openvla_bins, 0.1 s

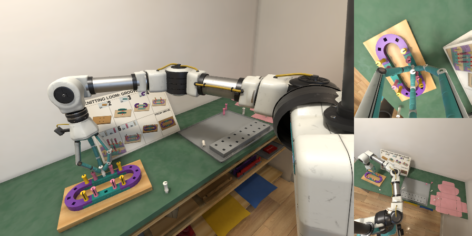R -276 183 595, 14 89 44, 49 -45 75, 7, tips 0 -11 198, 9 5 199, -9 5 199. Base. Camera 1271, -11 -89 -44

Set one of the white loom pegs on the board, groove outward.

128 130 129 128 128 128 0 128 128 128 128 128 128 128 128 128 128 128 128
